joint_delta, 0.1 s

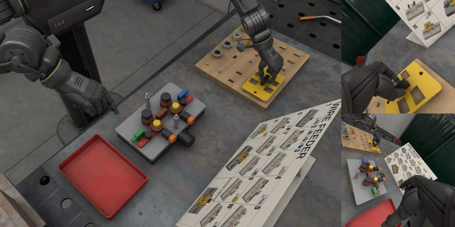R joints 117 61 -103 114 94 -59 21, 503 -187 243, 0 0 -100, 83 56 0, 60, tips 13 -11 103, 13 88 104, 5 37 62, -9 34 56, -18 32 50. L joints 95 48 -115 70 77 -38 38, 665 351 53, 0 0 -100, -100 -7 0, 5, tips 13 -27 105, 13 -52 106, 6 -38 52, -9 -35 47, -18 -35 43. Torso joints 707. Base. Camera 905 -339 778, -41 40 -82, 70 71 0

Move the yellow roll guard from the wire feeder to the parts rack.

R500500500500500500500499t500500500i500501500m500500500r500500500l500500500 L497498500498499502501502t500502500i500498500m500500500r500500500l500500500 B500500500
